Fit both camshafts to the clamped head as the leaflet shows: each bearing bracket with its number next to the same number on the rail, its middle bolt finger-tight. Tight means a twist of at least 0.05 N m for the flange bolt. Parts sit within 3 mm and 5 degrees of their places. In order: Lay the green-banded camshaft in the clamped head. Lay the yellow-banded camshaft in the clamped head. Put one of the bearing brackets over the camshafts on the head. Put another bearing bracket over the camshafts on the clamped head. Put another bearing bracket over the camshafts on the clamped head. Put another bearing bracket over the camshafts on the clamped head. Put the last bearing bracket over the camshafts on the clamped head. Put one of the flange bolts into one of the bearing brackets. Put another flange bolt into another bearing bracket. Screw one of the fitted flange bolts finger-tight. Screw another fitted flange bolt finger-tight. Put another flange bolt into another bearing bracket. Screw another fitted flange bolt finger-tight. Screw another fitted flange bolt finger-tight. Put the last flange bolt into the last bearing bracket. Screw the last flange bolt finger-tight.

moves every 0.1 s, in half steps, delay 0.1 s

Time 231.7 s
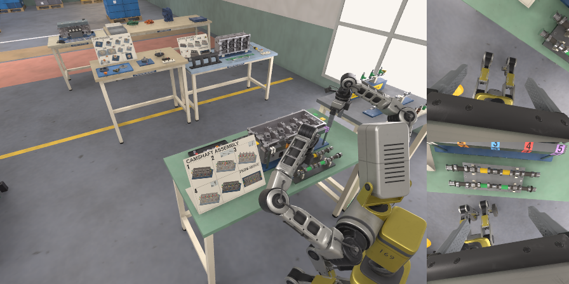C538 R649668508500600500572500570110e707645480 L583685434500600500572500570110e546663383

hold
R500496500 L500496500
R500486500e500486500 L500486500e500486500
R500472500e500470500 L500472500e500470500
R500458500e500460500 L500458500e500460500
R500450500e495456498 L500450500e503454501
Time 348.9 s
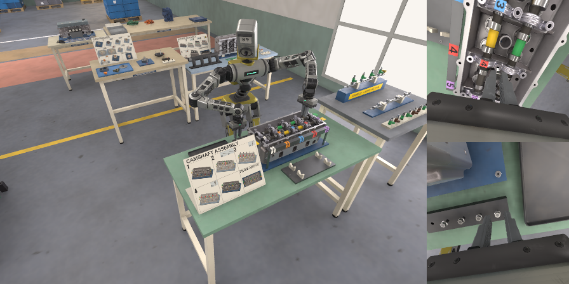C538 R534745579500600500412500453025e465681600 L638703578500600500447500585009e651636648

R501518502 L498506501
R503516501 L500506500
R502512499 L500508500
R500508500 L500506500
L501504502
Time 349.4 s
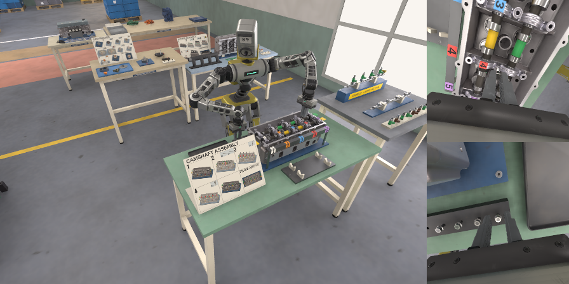C538 R534749579500600500412500453025e466682600 L638704578500600500447500585009e651636647

hold
R500500500
hold
R500500500500500500476 L500500500500498500500
L500504500500484500500
R500498500 L502510499500470500500
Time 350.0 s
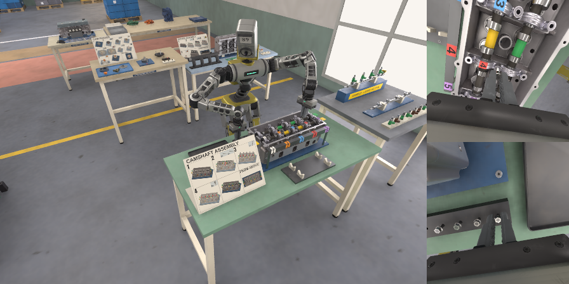C538 R534749579500600500412500453009e466683600 L638705578500600500443500582009e652636647

R500482500 L500514500500462500500
R500464500 L500516500500462500500
R500456500 L498516501500462500500
R502450499 L498514501500464500500
R502432499 L500512500500478500500
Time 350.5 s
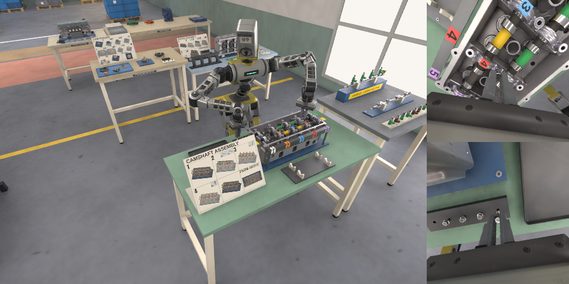C538 R534740579500600500412500453009e465679600 L638709578500600500418500557009e651637647

R501408502 L500510500
R501392502 L500506500
R506386498501498502500 L499504503
R513388486
R523394468e539456475 Le499500498
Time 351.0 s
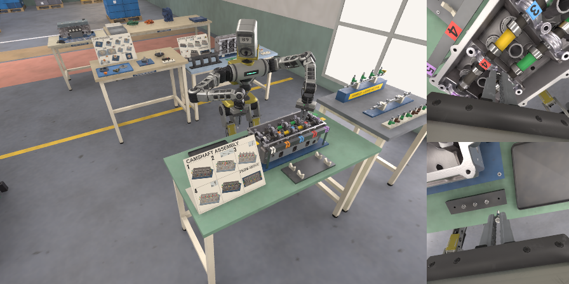C538 R536711578500600500412500452009e467670597 L638710578500600500416500554009e651637646

R543420447e558454469 Le499500498
R563448429500498500500e576456465
R573474417e588470467
R574490410e595480473
R573502406e602490478
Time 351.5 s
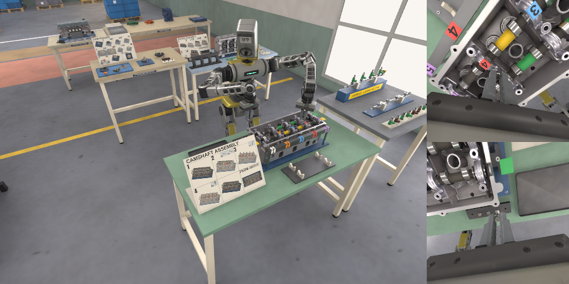C538 R551698559500600501413500451009e489660589 L638710578500600500416500554009e651637647

R569504407e605492486
R559506425
R546510445
R529522466
R514528481
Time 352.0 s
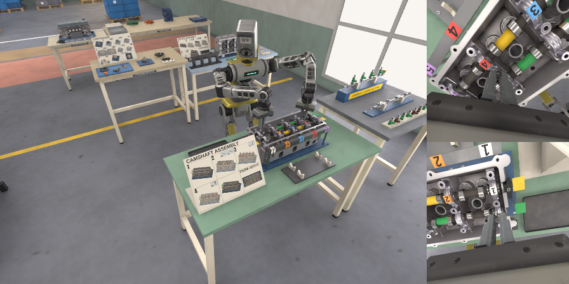C538 R566700542500600501413500451009e511659587 L638710578500600500416500554009e651637647

R505522491
R501510497
hold
hold
R498502501
hold
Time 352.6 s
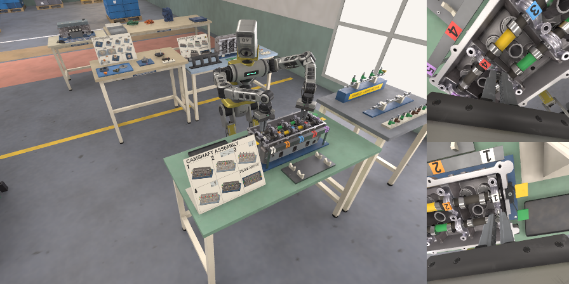C538 R566703541500600500413500451009e512660587 L638710578500600500416501554009e651637647

R498502501
R498504501
R498504501
R500504500
R500506500
